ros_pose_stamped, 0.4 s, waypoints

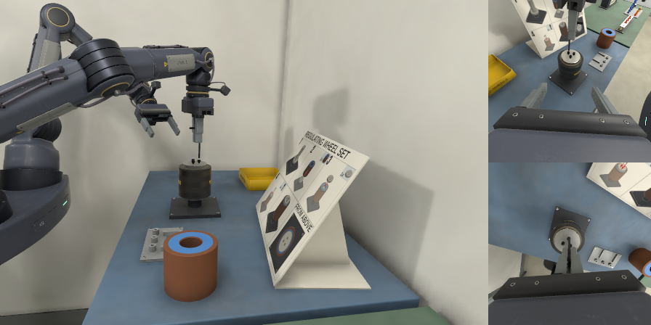R 552 72 227, 0 0 -100, 40 -91 0, 4. L 446 221 224, 45 -65 -61, -82 -57 0, 88. Base. Camera 520 -819 363, 19 96 -23, 98 -19 4
right_pose: {position: {x: 0.5523, y: 0.0723, z: 0.2269}, orientation: {x: -0.978, y: -0.206, z: 0.002, w: 0.001}}
right_gripper: {position: 0.0045}
left_pose: {position: {x: 0.4462, y: 0.2214, z: 0.2240}, orientation: {x: 0.795, y: -0.417, z: 0.391, w: 0.205}}
left_gripper: {position: 0.0880}
base: {forward: 0.0000, left: 0.0000, turn_left: 0.000}

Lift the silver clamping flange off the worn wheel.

right_pose: {position: {x: 0.5419, y: 0.0286, z: 0.2671}, orientation: {x: -0.983, y: -0.185, z: -0.015, w: -0.005}}
right_gripper: {position: 0.0005}
left_pose: {position: {x: 0.4460, y: 0.2213, z: 0.2241}, orientation: {x: 0.795, y: -0.417, z: 0.391, w: 0.204}}
